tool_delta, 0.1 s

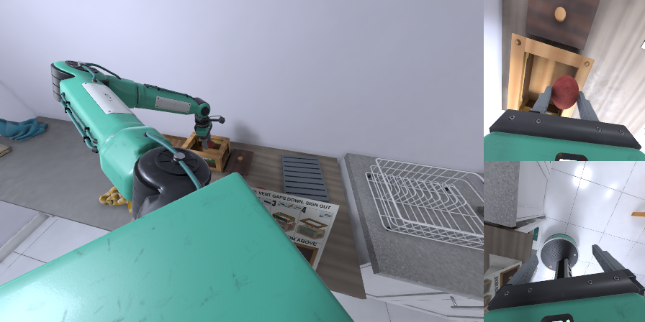R 495 456 -160, 0 100 0, 21 0 -98, 110. L -183 578 642, 0 100 0, -14 0 -99, 51. Base. Head 58 48. Camera 748, 0 75 67, 100 0 0

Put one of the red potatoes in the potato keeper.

R500500500 L462475497500500506495 B500500500 E499500
